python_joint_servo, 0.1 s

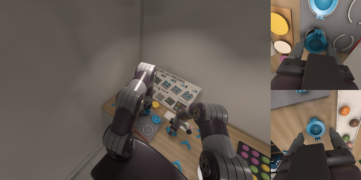R joints -31 59 14 87 0 20 -60, 425 27 58, 0 0 -100, 100 0 0, 81. L joints 15 44 29 94 -1 13 -104, 416 285 81, 0 0 -100, -100 0 0, 67. Torso joints 808. Base. Camera 2 52 881, 50 42 -76, 65 -76 0
right.servo_j([-0.534, 1.031, 0.249, 1.517, 0.006, 0.344, -1.040])
right.gripper.move(0.081)
left.servo_j([0.261, 0.759, 0.508, 1.645, -0.010, 0.227, -1.823])
left.gripper.move(0.067)
torso.move(0.808)
base.move(0.000, 0.000, 0.000)

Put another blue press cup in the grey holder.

right.servo_j([-0.531, 1.081, 0.251, 1.488, 0.007, 0.317, -1.044])
left.servo_j([0.278, 0.785, 0.543, 1.625, 0.100, 0.146, -1.948])
left.gripper.move(0.056)
